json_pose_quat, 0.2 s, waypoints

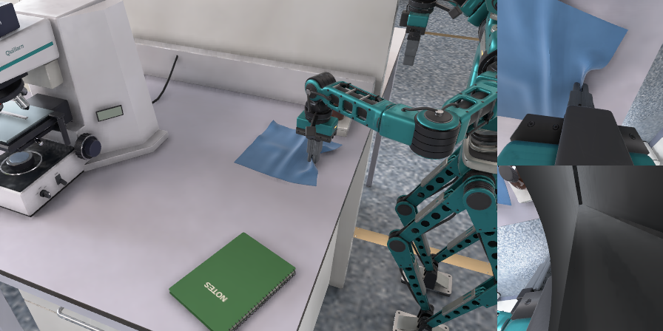R 278 55 209, 0 0 -100, 0 -100 0, 94. L 455 373 13, 0 0 -100, -99 11 0, 3. Camera 241 1327 716, 31 -73 -60, -92 -39 -1
{"right": {"position": [0.278, 0.055, 0.209], "rotation": [0.000, -1.000, 0.000, 0.000], "gripper": 0.094}, "left": {"position": [0.455, 0.373, 0.013], "rotation": [0.000, -0.667, 0.745, 0.001], "gripper": 0.003}}

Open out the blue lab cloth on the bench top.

{"right": {"position": [0.279, 0.055, 0.209]}, "left": {"position": [0.464, 0.372, 0.033], "rotation": [-0.016, -0.666, 0.745, 0.020], "gripper": 0.006}}
